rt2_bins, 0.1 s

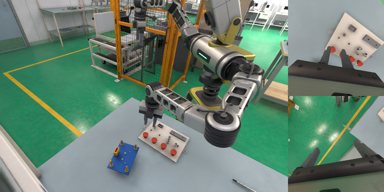R 377 -317 359, 0 0 -100, 0 100 0, 110. L 400 146 92, 1 0 -100, -86 51 0, 33. Base. Camera 565 616 647, -20 -76 -61, -98 21 6

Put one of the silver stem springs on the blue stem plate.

0 128 128 128 128 128 128 0 119 123 119 128 128 128 191 128 128 128
